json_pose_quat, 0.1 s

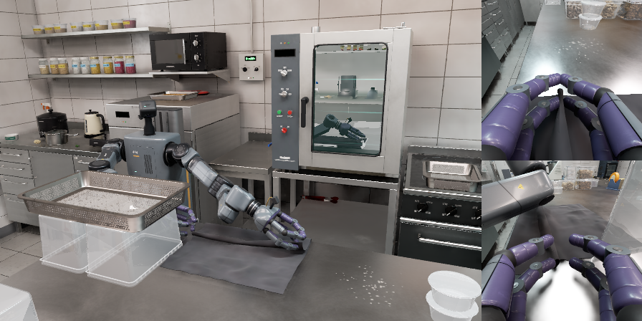R 608 577 49, 21 94 -27, 98 -22 0, 23, tips 22 -21 176, 22 21 176, -22 21 176, -22 -21 176. L 585 1012 56, 8 88 -47, 100 -8 0, 0, tips 22 4 176, 22 -8 177, -22 -8 177, -22 11 177. Camera 1787 1348 705, -88 -40 -27, -41 91 -3
{"right": {"position": [0.608, 0.577, 0.049], "rotation": [0.379, -0.622, -0.496, -0.472], "gripper": 0.023, "thumb": [0.022, -0.021, 0.176], "index": [0.022, 0.021, 0.176], "middle": [-0.022, 0.021, 0.176], "ring": [-0.022, -0.021, 0.176]}, "left": {"position": [0.585, 1.012, 0.056], "rotation": [0.350, -0.630, -0.579, -0.381], "gripper": 0.000, "thumb": [0.022, 0.004, 0.176], "index": [0.022, -0.008, 0.177], "middle": [-0.022, -0.008, 0.177], "ring": [-0.022, 0.011, 0.177]}}

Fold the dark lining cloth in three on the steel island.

{"right": {"position": [0.604, 0.574, 0.052], "rotation": [0.379, -0.621, -0.499, -0.471], "gripper": 0.025, "thumb": [0.022, -0.022, 0.176], "index": [0.022, 0.022, 0.176], "middle": [-0.022, 0.022, 0.176], "ring": [-0.022, -0.022, 0.176]}, "left": {"thumb": [0.022, -0.019, 0.163], "index": [0.022, 0.025, 0.156], "middle": [-0.022, 0.026, 0.156], "ring": [-0.022, -0.025, 0.156]}}
